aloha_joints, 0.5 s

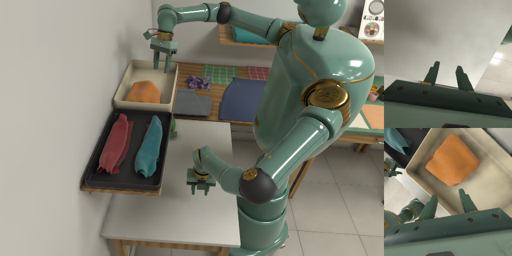R joints 98 32 -89 73 -106 95 -42, 566 -154 439, 10 30 -95, 81 -57 -10, 52. L joints 67 46 -107 102 83 -72 -5, 368 235 113, 0 0 -100, -100 0 0, 41. Torso joints 499. Base. Camera 423 851 1028, -1 -74 -68, -100 -4 5
[1.163, 0.808, -1.861, 1.774, 1.450, -1.252, -0.086, 0.37, 1.705, 0.556, -1.560, 1.267, -1.841, 1.661, -0.736, 0.47, 0.499, 0.000, 0.000, 0.000]

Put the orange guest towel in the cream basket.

[1.163, 0.808, -1.861, 1.773, 1.451, -1.252, -0.087, 0.37, 1.629, 0.572, -1.470, 1.126, -1.748, 1.632, -0.585, 0.47, 0.499, 0.000, 0.000, 0.000]
